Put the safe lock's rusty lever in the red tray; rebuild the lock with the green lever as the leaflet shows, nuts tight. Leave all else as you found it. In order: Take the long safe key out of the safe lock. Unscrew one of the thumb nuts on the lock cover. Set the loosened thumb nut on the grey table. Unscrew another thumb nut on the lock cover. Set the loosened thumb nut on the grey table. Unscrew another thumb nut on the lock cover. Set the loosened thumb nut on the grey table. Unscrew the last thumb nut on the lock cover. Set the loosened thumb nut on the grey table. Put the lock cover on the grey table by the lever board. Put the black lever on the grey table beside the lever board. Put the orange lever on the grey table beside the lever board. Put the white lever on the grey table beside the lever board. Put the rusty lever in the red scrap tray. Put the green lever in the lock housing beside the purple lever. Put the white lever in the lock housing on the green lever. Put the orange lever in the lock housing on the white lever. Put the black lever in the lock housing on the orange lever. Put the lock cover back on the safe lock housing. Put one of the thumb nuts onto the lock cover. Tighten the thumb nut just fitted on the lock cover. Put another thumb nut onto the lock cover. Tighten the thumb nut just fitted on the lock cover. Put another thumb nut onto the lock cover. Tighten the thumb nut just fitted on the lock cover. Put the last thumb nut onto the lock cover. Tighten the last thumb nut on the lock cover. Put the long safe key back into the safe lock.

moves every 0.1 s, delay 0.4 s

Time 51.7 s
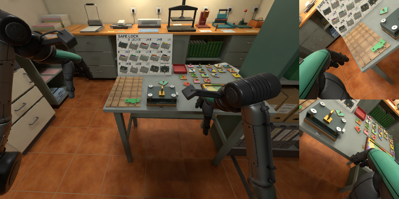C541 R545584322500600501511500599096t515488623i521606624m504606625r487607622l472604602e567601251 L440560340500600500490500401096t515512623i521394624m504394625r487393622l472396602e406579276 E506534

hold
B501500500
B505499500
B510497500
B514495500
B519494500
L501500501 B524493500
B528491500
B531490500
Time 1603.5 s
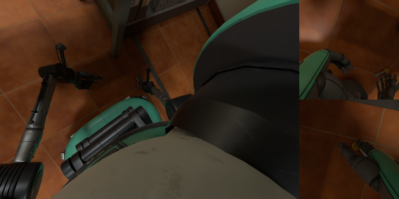C570 R541716294424564511564570532046t568588586i533642598m505657598r477647595l451623583e563591245 L490672285591542505542409503046t515484624i524423625m507423625r490460566l479461559e454591206 E460562

R500500500500501499500t503498501i500499500m500502498r500503497l500501500e513498505
Ri501502498e515498507
Rr499506494e514498507
hold
Re509498507
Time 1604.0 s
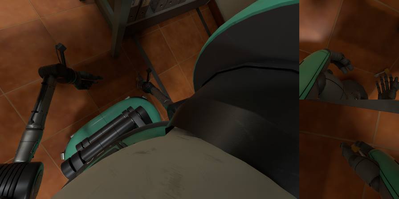C570 R542715295427566515567568530036t565591585i533637603m505645611r479635608l453614592e566590245 L490672285591542505542409503046t515484624i524423625m507423625r490460566l479461559e454591206 E460562

hold
Re508498507
hold
Re506499505
Ri499497503m500501499r500498502l500500499
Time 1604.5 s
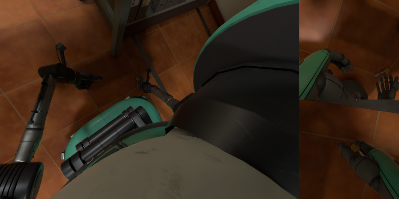C570 R542715295427567515568567530043t569588586i534640600m505651605r478642601l452619588e571590248 L490672285591542505542409503046t515484624i524423625m507423625r490460566l479461559e454591206 E460562

R501500501501502499500m500499500r500497503l500499501
R503501502501503498500i499495504m500495504r501496504l501497503
R504502501501504497500i499496503m500497502r501496504l501496503
R504503502501504497500i499494505m500494506r501496504l500498501
R504503501501504497500m500493507r500496503l500497502
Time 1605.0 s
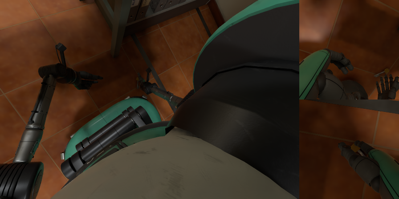C570 R542715295427567516568567529042t569588586i533639602m505651605r478641602l452619589e572589249 L490672285591542505542409503046t515484624i524423625m507423625r490460566l479461559e454591206 E460562

R504503503501504497500i499493506m500493506r500496503l500500499
R505504502501504497500m500495504r500496503l501496502
R505504502501504497500i499490506m500494504r501494504l502494503
R505505502501504497500m500491505r501493505l502494503
R504505501501504498500m500490506r501491505l500501498
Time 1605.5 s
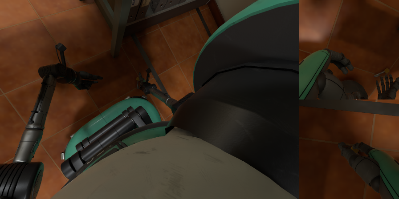C570 R545717296432570522573563526034t569588586i532631608m505642613r479634608l454610597e566591247 L490672285591542505542409503046t515484624i524423625m507423625r490460566l479461559e454591206 E460562

R502503499r501492505l499504496
R501501499500501499500l499504496
Rl499504496e502500501
R500500501i499493503m500492503r501492503l500498499
R504502502501502499500i500499501m501500500r500501499l497509492
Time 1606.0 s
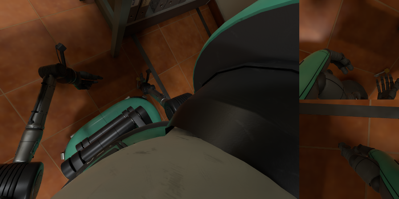C570 R547719297436572528577560522022t569588586i531620615m505630621r480624615l457602603e561592248 L490672285591542505542409503046t515484624i524423625m507423625r490460566l479461559e454591206 E460562

R505504502501503498500t499501500i499495502m500496502r501496501l499505496
Rt497502499i499491504m500490504r501491504l501496502
Ri498488504m500485505r502486505l503490506
Ri498490503m500488504r501488504
Rt503498501i500504498m500505498r499504498l501494502
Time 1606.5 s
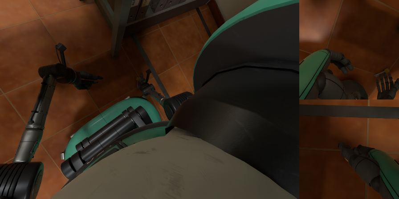C570 R548720297438573529579558521018t569588586i530617617m506625623r481618618l455607598e559592250 L490672285591542505542409503046t515484624i524423625m507423625r490460566l479461559e454591206 E460562

hold
R500500500i501507498
Rr500503499
R501500500
hold
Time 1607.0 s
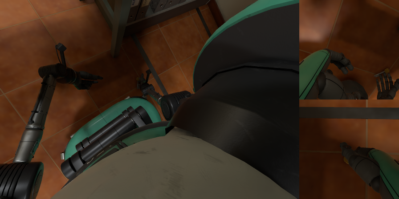C570 R548721297439574530579557520008t568589586i529608620m506616627r482608621l458597603e558592250 L490672285591542505542409503046t515484624i524423625m507423625r490460566l479461559e454591206 E460562

hold
R500499500
hold
hold
hold
